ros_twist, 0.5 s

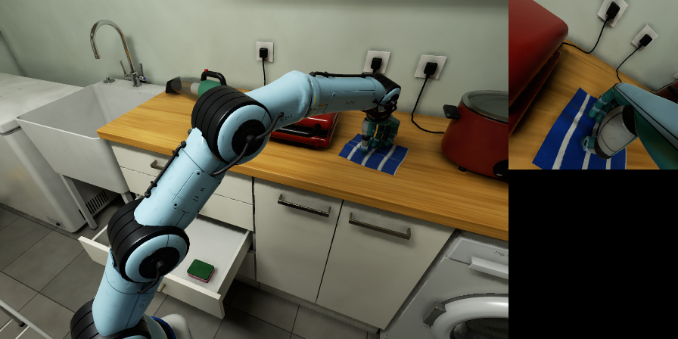R 486 -829 504, 0 0 -100, 47 -88 0, 39, tips 18 28 148, 25 84 149, 5 84 149, -15 84 145, -33 87 130. Camera -63 -197 1000, 73 -29 -62, -38 -92 -2

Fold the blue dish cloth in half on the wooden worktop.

twist: {linear: {x: 0.000, y: 0.000, z: -0.002}, angular: {x: 0.00, y: 0.00, z: 0.00}}
gripper: {position: 0.039}
thumb: {thumb_x: 0.000, thumb_y: 0.000, thumb_z: 0.002}
index: {index_x: 0.002, index_y: -0.001, index_z: 0.000}
middle: {middle_x: 0.000, middle_y: 0.000, middle_z: 0.000}
ring: {ring_x: 0.000, ring_y: 0.000, ring_z: 0.000}
little: {little_x: 0.000, little_y: 0.000, little_z: 0.000}
